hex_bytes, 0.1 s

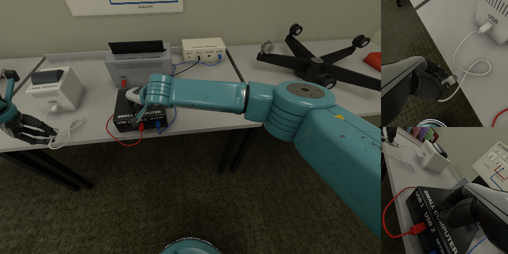R -182 405 383, -16 97 16, -69 -22 69, 22, tips 15 52 119, 21 88 125, 5 88 126. L -444 413 294, 49 83 26, 83 -54 17, 3, tips 19 -55 118, 26 -75 126, 3 -70 123. Base. Head 0 52. Camera 494, 0 79 62, 100 0 0

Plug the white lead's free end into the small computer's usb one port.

800800800800800800C5B8008008008008008008008008007C888385F71A80C7ECFFF800800800800800800800800800800800800800800
